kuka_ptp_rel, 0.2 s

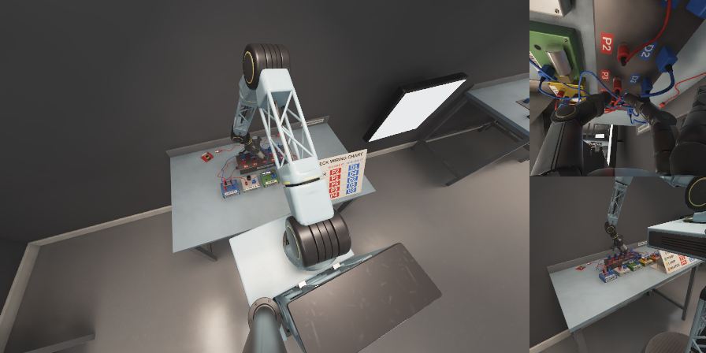R joints 7 58 12 102 112 -44 -120, 706 -111 969, 0 -50 -87, 100 0 0, 19, tips 0 -22 176, 30 125 157, 0 20 178, -30 124 157. Torso joints 755. Camera 4 176 1892, 49 -21 -85, -40 -92 0

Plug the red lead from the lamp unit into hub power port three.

PTP_REL {A1 -0.05, A2 0.47, A3 -0.10, A4 -0.24, A5 -0.27, A6 0.15, A7 0.28}
GRIP(19.6)
